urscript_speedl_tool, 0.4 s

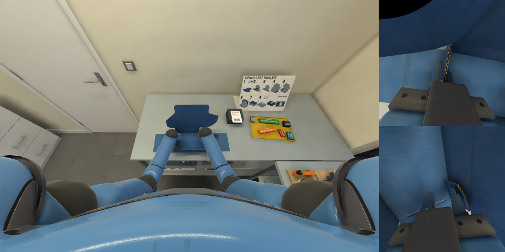R 92 861 456, -2 91 42, -3 -42 91, 40. L -109 888 448, -1 92 38, 100 0 2, 6. Base. Head 0 58. Camera 907, 0 85 53, 100 0 0

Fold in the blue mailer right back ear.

speedl(in_tool([-0.077, -0.065, -0.027, 0.01, 0.10, 0.09]), a=5) # right
rq_move(145) # right
speedl(in_tool([0.000, 0.000, 0.000, 0.00, 0.00, 0.00]), a=5) # left
rq_move(255) # left
set_base([0.000, 0.000, 0.000])
set_head([0.00, 0.00])
